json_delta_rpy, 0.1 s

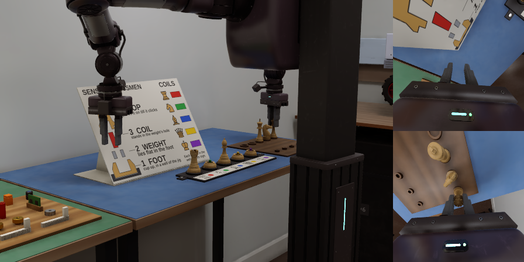R 497 -527 60, 0 0 -100, 99 -12 0, 20. L 360 326 127, 0 0 -100, -87 -50 0, 28. Base. Camera -912 1190 429, 72 -67 -18, -68 -73 0

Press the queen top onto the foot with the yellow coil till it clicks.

{"right": {"position": {"x": -0.4, "y": 0.1, "z": 2.9}, "grip": 0.00}}
